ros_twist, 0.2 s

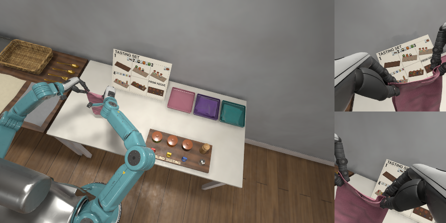R 626 -51 1143, 19 47 -86, 98 0 22, 0, tips 16 38 126, 22 52 126, 4 50 126. L 626 64 1143, 18 -47 -86, -98 0 -21, 0, tips 16 -40 125, 23 -50 126, 5 -48 126. Base. Camera 158 -437 2051, 46 3 -89, 25 -96 10

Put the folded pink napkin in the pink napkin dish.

right_twist: {linear: {x: 0.000, y: 0.000, z: 0.000}, angular: {x: 0.00, y: 0.00, z: 0.00}}
right_gripper: {position: 0.000}
right_thumb: {thumb_x: 0.000, thumb_y: 0.000, thumb_z: 0.000}
right_index: {index_x: 0.000, index_y: 0.000, index_z: 0.000}
right_middle: {middle_x: 0.000, middle_y: 0.000, middle_z: 0.000}
left_twist: {linear: {x: 0.000, y: 0.000, z: 0.000}, angular: {x: 0.00, y: 0.00, z: 0.00}}
left_gripper: {position: 0.001}
left_thumb: {thumb_x: 0.000, thumb_y: 0.000, thumb_z: 0.000}
left_index: {index_x: 0.000, index_y: 0.000, index_z: 0.000}
left_middle: {middle_x: 0.000, middle_y: 0.000, middle_z: 0.000}
cmd_vel: {linear: {x: 0.074, y: -0.154}, angular: {z: 0.01}}
